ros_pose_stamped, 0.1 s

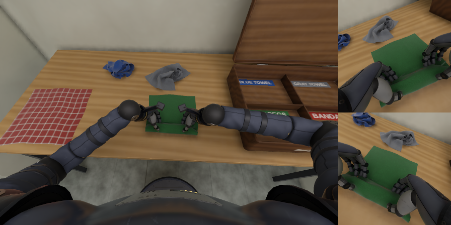R 416 -72 28, -22 34 -92, 97 -4 -25, 34, tips 16 21 125, 21 68 126, 4 71 125, -13 69 122, -28 66 109. L 425 53 29, -25 -32 -91, -97 4 25, 35, tips 15 -19 125, 21 -68 125, 4 -70 125, -13 -64 121, -28 -66 109. Base. Head 0 58. Camera 119 0 621, 53 0 -85, 0 -100 0
right_pose: {position: {x: 0.4163, y: -0.0719, z: 0.0284}, orientation: {x: -0.720, y: -0.663, z: -0.033, w: 0.202}}
right_gripper: {position: 0.0340}
right_thumb: {thumb_x: 0.0157, thumb_y: 0.0206, thumb_z: 0.1246}
right_index: {index_x: 0.0209, index_y: 0.0684, index_z: 0.1255}
right_middle: {middle_x: 0.0037, middle_y: 0.0707, middle_z: 0.1254}
right_ring: {ring_x: -0.0128, ring_y: 0.0693, ring_z: 0.1216}
right_little: {little_x: -0.0280, little_y: 0.0664, little_z: 0.1093}
left_pose: {position: {x: 0.4252, y: 0.0532, z: 0.0289}, orientation: {x: 0.691, y: -0.692, z: 0.024, w: 0.206}}
left_gripper: {position: 0.0351}
left_thumb: {thumb_x: 0.0151, thumb_y: -0.0192, thumb_z: 0.1247}
left_index: {index_x: 0.0207, index_y: -0.0682, index_z: 0.1251}
left_middle: {middle_x: 0.0040, middle_y: -0.0703, middle_z: 0.1250}
left_ring: {ring_x: -0.0126, ring_y: -0.0638, ring_z: 0.1213}
left_little: {little_x: -0.0276, little_y: -0.0658, little_z: 0.1089}
base: {forward: 0.0000, left: 0.0000, turn_left: 0.000}
head: {pan: 0.000, tilt: 1.011}

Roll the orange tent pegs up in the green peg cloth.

right_pose: {position: {x: 0.4184, y: -0.0719, z: 0.0306}, orientation: {x: -0.721, y: -0.655, z: -0.008, w: 0.225}}
right_gripper: {position: 0.0316}
right_thumb: {thumb_x: 0.0147, thumb_y: 0.0222, thumb_z: 0.1246}
right_index: {index_x: 0.0206, index_y: 0.0678, index_z: 0.1254}
right_middle: {middle_x: 0.0037, middle_y: 0.0689, middle_z: 0.1255}
right_ring: {ring_x: -0.0127, ring_y: 0.0686, ring_z: 0.1211}
right_little: {little_x: -0.0280, little_y: 0.0656, little_z: 0.1093}
left_pose: {position: {x: 0.4273, y: 0.0533, z: 0.0300}, orientation: {x: 0.693, y: -0.684, z: -0.003, w: 0.227}}
left_gripper: {position: 0.0325}
left_thumb: {thumb_x: 0.0152, thumb_y: -0.0213, thumb_z: 0.1242}
left_index: {index_x: 0.0207, index_y: -0.0672, index_z: 0.1251}
left_middle: {middle_x: 0.0039, middle_y: -0.0688, middle_z: 0.1251}
left_ring: {ring_x: -0.0126, ring_y: -0.0628, ring_z: 0.1213}
left_little: {little_x: -0.0275, little_y: -0.0657, little_z: 0.1089}
base: {forward: 0.0000, left: 0.0000, turn_left: -0.001}
head: {pan: -0.001, tilt: 1.011}
